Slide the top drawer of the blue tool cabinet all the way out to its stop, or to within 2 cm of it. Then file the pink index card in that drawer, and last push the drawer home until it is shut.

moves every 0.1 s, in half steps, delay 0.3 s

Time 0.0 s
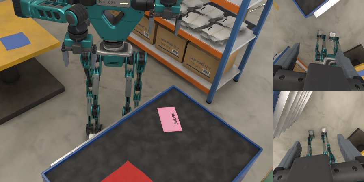C544 R458682465500600500400500502094e400645508 L538661499500600500400500502094e594617546

hold
R500504500 L500504500
R500516500e500516500 L500516500e500516500
R500530500e500532500 L500530500e500532500
R500542500e500542500 L500542500e500540500
R500552500e498546500 L500552500e502542500
R500548500e498544500 L500548500e502542500
R500538500e500538500 L500538500e500540500
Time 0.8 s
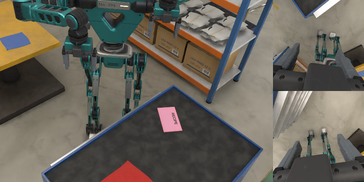C544 R458686465500600500400500502094e400649508 L538665499500600500400500502094e594620546

R500538500e500538500 L500538500e500540500
R500542500e500540500 L500540500e500540500
R500540500e500540500 L500540500e500540500
R500538500e500540500 L500538500e500540500
R500536500e500538500 L500536500e500540500
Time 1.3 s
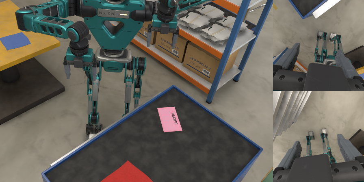C544 R458700465500600500400500503094e400661508 L538679499500600500400500502094e594632546

R500530500e502536500 L500530500e498538500
R500518500e502524500 L500518500e498526502
hold
hold
R500500500
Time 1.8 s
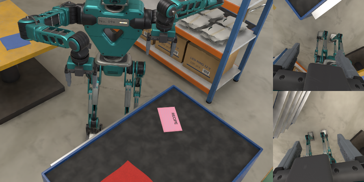C544 R458710465500600500400500503094e400672508 L538688499500600500400500502094e594643546

hold
hold
R500502496498502498500 L503502492
R501506488494504494496 L503506482500498500500
R503510480487508487500 L506510470
R504514474481512481492 L509514459500496500500
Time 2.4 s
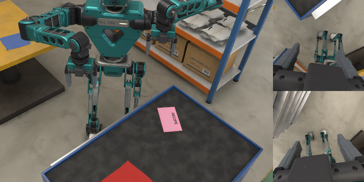C544 R458709465500600500400500502094e400673508 L538688499500600500400500502094e594644546

R508518470480516477500 L512522445500494500500
R508522467480516475496 L513528435500494500500
R509522465480516475500 L513532429500494500500
R508520467480516473496 L511532427498492500500
R508520469480516471500 L511532429498492500500
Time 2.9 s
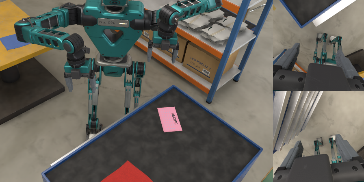C544 R459713460513598486402515511086e394677509 L540692489500600500400500499094e592645541

R506520470480516471496 L511532431500494500500
R506520470482514471500 L511534429498494500500
R508522470482514471496 L511536431498492500500
R508522470482512471500 L513538435498492500500
R508522470484512469496 L512540439500494500500e477530458
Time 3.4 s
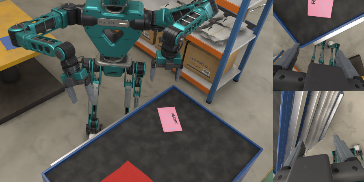C544 R461718450534587464412543520074e385686513 L543701470500600501400500492094e585647530

R508522472484512467500 L510538449500494500500e485534463
R510520473484510467496 L507534460e492534471
R512518473484510469500 L504524476498498500500e497528482
R512518473484510467496 L503516486498498500500e501518490
R510518473486508465500 Le502508496
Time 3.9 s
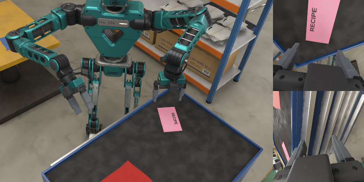C544 R463725442552566446432570521066e379697518 L546711452500600501401500486094e578654518

R508520472486508467496
R510518475486508467500
R514516475486506465496
R516514473486504465500
R518512473486502465496
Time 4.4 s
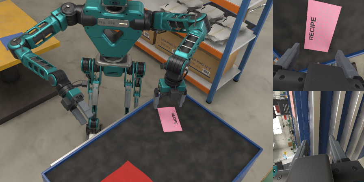C544 R466729435563542435456589515054e378710522 L547715448500600500401500484094e578659515

R518510473486502465500
R520508471488502469500
R531506462493502481500
R539504457
R535498464
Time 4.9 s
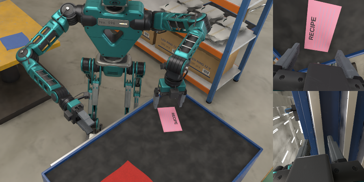C544 R471734427569508428492600503046e385724522 L547715448500600500401500484094e578659515

R524496478
R511498489
hold
hold
R500500502500500500460
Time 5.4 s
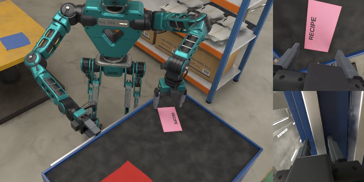C544 R479734418569500428500600500046e396723514 L547715448500600500401500484094e578659515

R500500500500500500460
R500500500500500500460
R502500500500500500464
hold
hold
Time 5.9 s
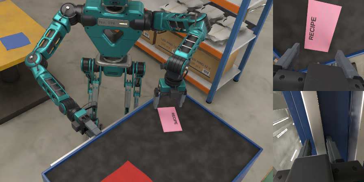C544 R480734417569500427500600500036e396723514 L547715448500600500401500484094e578659515

hold
hold
R493492510 L500510500
R482492521 L500522502
R463494540 L500530504
R446496558 L500530504
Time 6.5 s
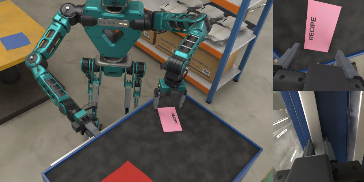C544 R479735417569500427500600500024e396724514 L547715448500600500401500485094e578659515

R433496571 L500526504
R433496575 L502520502500500500478
R432496577 L502510502
R433496575 L500504502
R433494573
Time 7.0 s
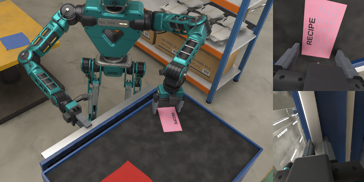C544 R469735429569500427500600500024e384728525 L547723448500600500401500485094e579661515

R433494571
R431494573
R429494573
R433494575
R434496578
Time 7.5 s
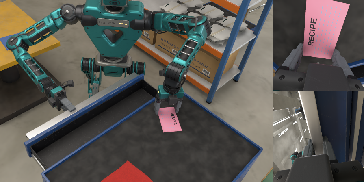C544 R449735449569500427500600500024e366723546 L547724448500600500401500484075e579662514

R434496578
R436496578 L500502502
R441494574 L500494500
R445492566 L500482500
R462492549 L500462502
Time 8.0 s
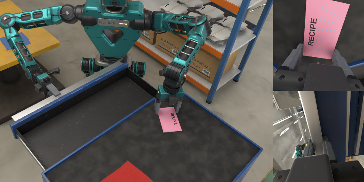C544 R428735472569500427500600500024e354705566 L547724448500600500401500484075e579662514

R476494534 L502450504
R486494523 L502458502
R489494519 L502472502
R493494516 L502486504
hold
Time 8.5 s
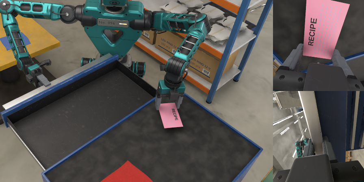C544 R416735485569500427500600500024e352690577 L547717448500600500401500484075e578659515

L500496504
hold
R495494514 L500498506
R497494510 L493496514500504500500
R502494504 L486496525498510500500
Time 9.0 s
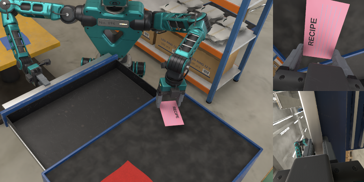C544 R415735485569500427500600500024e352689578 L547714448500600500401500484075e578658516

L475498544498518500500
L464500562500526500500
L452500577502532500500
L446500586502534500500
L444498586500534502500e517492519
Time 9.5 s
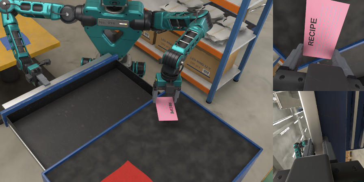C544 R415735485569500427500600500024e352689577 L543713455500600499400500495075e580656518

L444496582500536502500e511494515
L448496579502536500500e503492510
L450500577502536500500
L457508571502536500500
L463516564500536500500
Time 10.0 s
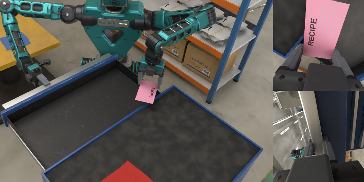C544 R415735485569500427500600500024e352689577 L529713476500600499403500525075e585653524

L466538560500534502500
L468560554502532502500
L482582533502530500500e492526471
L495596512500528500500e494540466
L500596502500518502500e492540467
